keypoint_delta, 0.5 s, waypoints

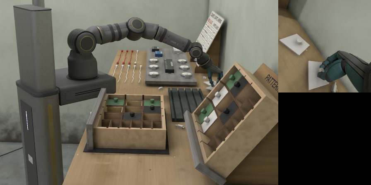R 391 556 1786, 6 100 0, 99 -6 16, 10, tips 12 26 104, 18 49 106, 3 48 105. Base. Camera 593, 0 32 95, 100 -1 0

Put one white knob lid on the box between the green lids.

R500494499510499502491500499t503519493i499487495m501495497 B500500500
